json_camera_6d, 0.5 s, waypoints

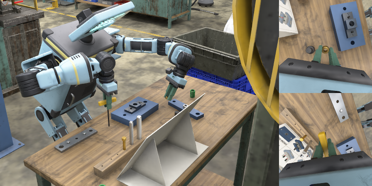R -140 54 1514, 1 89 46, -52 -39 76, 15. L 147 20 1752, -40 89 24, -44 -41 80, 22. Base. Camera 940, -1 -89 -46
{"right": {"position": [-0.140, 0.054, 1.514], "rotation": [-0.855, 0.245, -0.457, -0.518, -0.387, 0.763], "gripper": 0.015}, "left": {"position": [0.147, 0.020, 1.752], "rotation": [-0.808, -0.210, -0.551, -0.438, -0.412, 0.799], "gripper": 0.022}, "base": [0.000, 0.000, 0.000]}

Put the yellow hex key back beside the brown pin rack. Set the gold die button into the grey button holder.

{"right": {"position": [-0.165, 0.090, 1.447], "rotation": [-0.349, 0.426, -0.835, -0.937, -0.154, 0.314], "gripper": 0.000}, "left": {"position": [0.092, 0.019, 1.761], "rotation": [-0.836, -0.023, -0.549, -0.494, -0.406, 0.769], "gripper": 0.000}, "base": [0.000, 0.000, 0.000]}
